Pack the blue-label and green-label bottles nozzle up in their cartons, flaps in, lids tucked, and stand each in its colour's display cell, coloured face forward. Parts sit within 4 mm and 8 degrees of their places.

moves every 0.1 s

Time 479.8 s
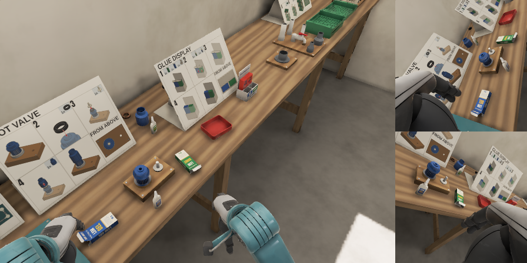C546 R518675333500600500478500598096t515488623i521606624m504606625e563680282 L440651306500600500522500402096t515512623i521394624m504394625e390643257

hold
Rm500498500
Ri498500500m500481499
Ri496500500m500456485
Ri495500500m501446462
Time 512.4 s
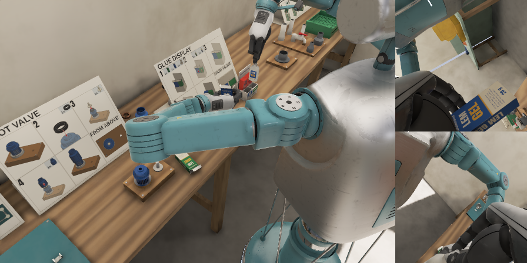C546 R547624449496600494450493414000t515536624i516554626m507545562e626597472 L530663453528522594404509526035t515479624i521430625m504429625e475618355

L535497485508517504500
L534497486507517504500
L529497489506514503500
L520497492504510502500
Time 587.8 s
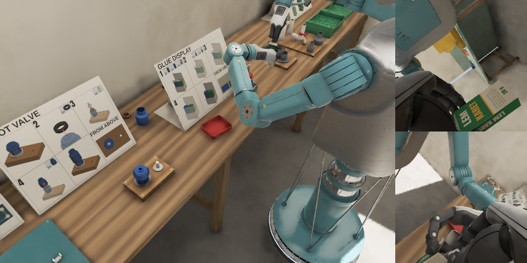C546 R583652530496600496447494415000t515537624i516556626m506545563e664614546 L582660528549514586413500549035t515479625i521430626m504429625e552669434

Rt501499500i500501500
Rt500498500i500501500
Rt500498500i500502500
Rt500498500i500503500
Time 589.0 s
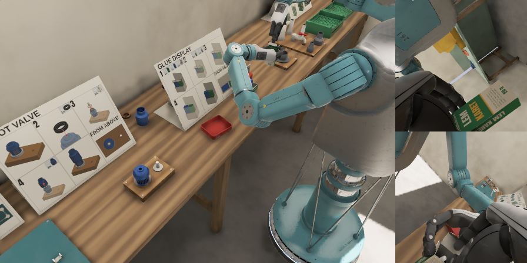C546 R583648530495600493448492415002t515534624i516560626m507543569e663613546 L582660528549514586413500549035t515479625i521430626m504429625e552669434

R501486501492497505500
R501493501495499503500m500501503
Rm500500502
R500500500m500500502
hold
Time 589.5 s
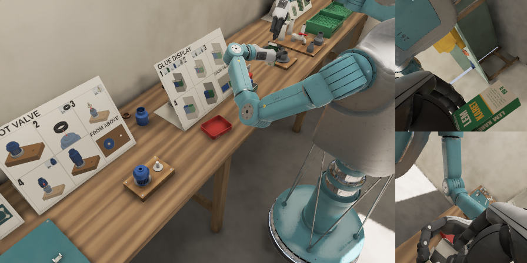C546 R583646530491599487451484415003t515534624i516560626m507544573e664614546 L582660528549514586413500549035t515479625i521430626m504429625e552669434

R496501499t500495500i500504500
R489503497500499500500t500492500i500507500
R483504496e482497492 L500500500
R481503498
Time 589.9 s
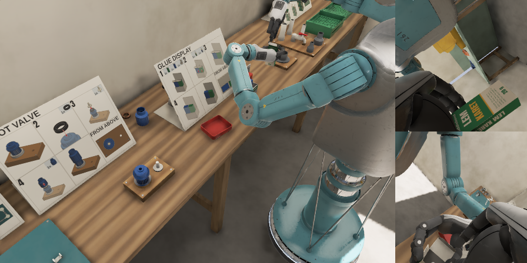C546 R579647529491599486451484414012t515527624i516566626m507544574e659614544 L582661528549514586413500549035t515479625i521430626m504429625e552669434

R482503502t500499500
R485504505
R488507506
R492509505
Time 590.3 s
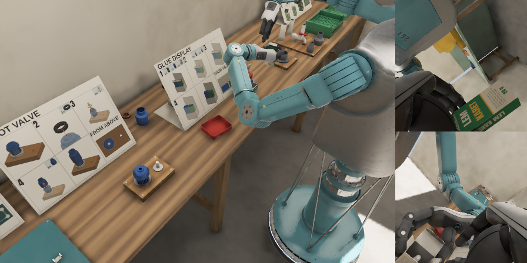C546 R572648530491599486451484414014t515526624i516567626m507544574e651613539 L582660528549514586413500549035t515479625i521430626m504429625e552670434

R497510503
R501508500
R503506498
R505502497
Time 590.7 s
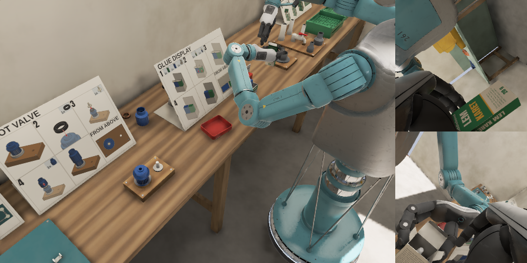C546 R572652531491599487451484414014t515526624i516567626m507544574e651615539 L582660528549514586413500549035t515479625i521430626m504429625e552670434

R506499497 Lt500487497i500509498
R506496497
R505495497
R505495497
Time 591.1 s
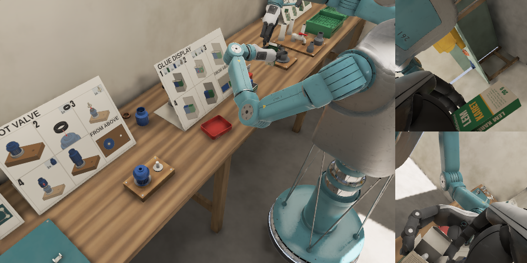C546 R574651529491599487451484414014t515526624i516567626m507544574e655615541 L582660528549514586413500549035t515479624i521430626m504429625e552670434

R505496497
R506498497
R507499496
R507501496
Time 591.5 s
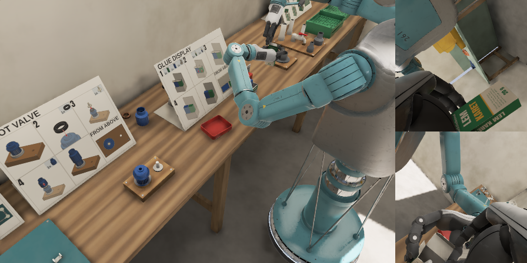C546 R577650528491599487451484414014t515526624i516567626m507544574e658615543 L582660528549514586413500549035t515479624i521430626m504429625e552670434

R507502497
R506503496e509499504
R506502497
R505499497
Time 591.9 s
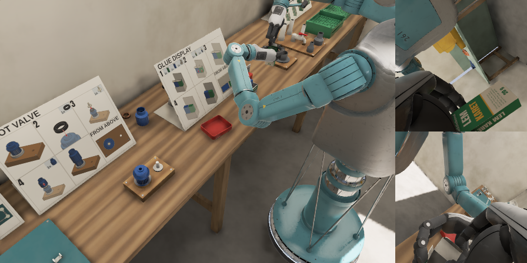C546 R579651527491599487451484414014t515526624i516567626m507544574e661615545 L582660528549514586413500549035t515479624i521430626m504429625e552670434

R505495496
R508492495
R512491494
R514494492
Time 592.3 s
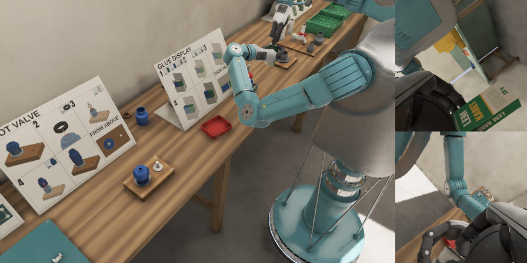C546 R583648524491599487451484414014t515526624i516567626m507544574e665615547 L582660528549514586413500549035t515479624i521430626m504429625e552670434

R515498492
R514503492
R511506493
R508509495
